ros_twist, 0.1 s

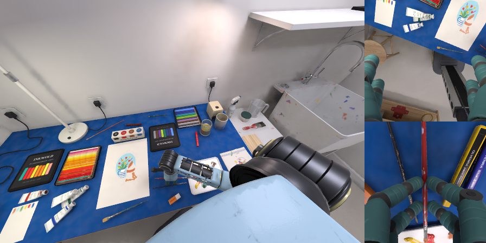R 317 -115 34, 0 0 -100, 83 -56 0, 3, tips 19 -10 131, 19 9 131, -19 10 131, -19 -10 131. L 466 328 524, 0 0 -100, 0 -100 0, 112, tips 19 66 131, 19 -66 131, -19 -66 131, -19 66 131. Base. Head -34 49. Camera 117 -43 730, 54 -37 -75, -56 -83 0

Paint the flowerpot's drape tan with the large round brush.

right_twist: {linear: {x: 0.018, y: -0.016, z: 0.005}, angular: {x: 0.00, y: 0.00, z: -0.28}}
right_gripper: {position: 0.000}
right_thumb: {thumb_x: 0.000, thumb_y: 0.000, thumb_z: 0.000}
right_index: {index_x: 0.000, index_y: 0.000, index_z: 0.000}
right_middle: {middle_x: 0.000, middle_y: 0.000, middle_z: 0.000}
right_ring: {ring_x: 0.000, ring_y: 0.000, ring_z: 0.000}
left_twist: {linear: {x: 0.000, y: 0.000, z: 0.000}, angular: {x: 0.00, y: 0.00, z: 0.00}}
left_gripper: {position: 0.112}
left_thumb: {thumb_x: 0.000, thumb_y: 0.000, thumb_z: 0.000}
left_index: {index_x: 0.000, index_y: 0.000, index_z: 0.000}
left_middle: {middle_x: 0.000, middle_y: 0.000, middle_z: 0.000}
left_ring: {ring_x: 0.000, ring_y: 0.000, ring_z: 0.000}
cmd_vel: {linear: {x: 0.000, y: 0.000}, angular: {z: 0.00}}
head: {pan: 0.00, tilt: 0.00}
